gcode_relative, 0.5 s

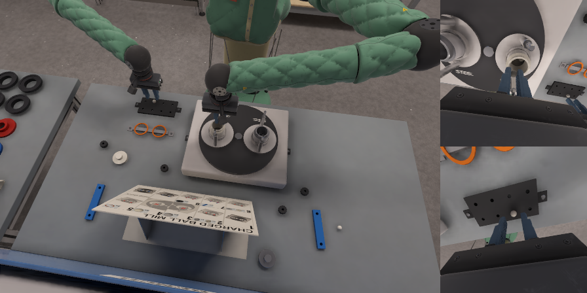R 571 -262 50, 0 0 -100, 13 -99 0, 30. L 667 64 152, 0 0 -100, 13 -99 0, 12. Base. Camera 1129 196 903, -43 -12 -89, -28 96 0

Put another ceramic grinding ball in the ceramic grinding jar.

T1 G91 G1 X0.6 Y-0.1 Z-27.1
T2 G91 G1 X2.3 Y-1.3 Z-5.0 A0.0 B0.0 C0.0 S0.4
